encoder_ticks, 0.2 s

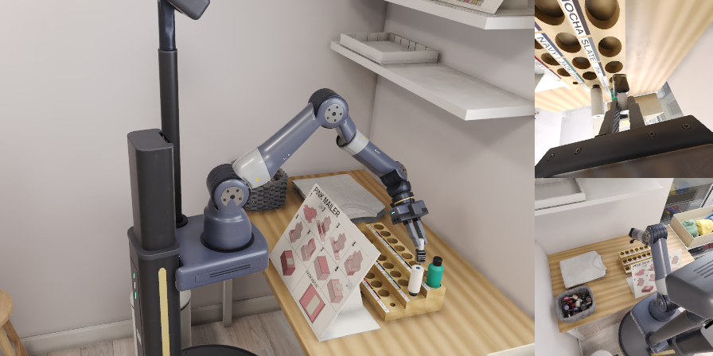R joints 11 56 72 -57 56 112, 588 -260 168, 2 -71 -70, 100 3 0, 17. Torso joints 534. Base. Camera -482 -1271 1034, 42 80 -44, 89 -45 4
2173,2687,2866,1403,2685,3326,17,534,0,0,2048

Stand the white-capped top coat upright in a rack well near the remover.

2173,2690,2865,1402,2684,3327,14,534,0,0,2048
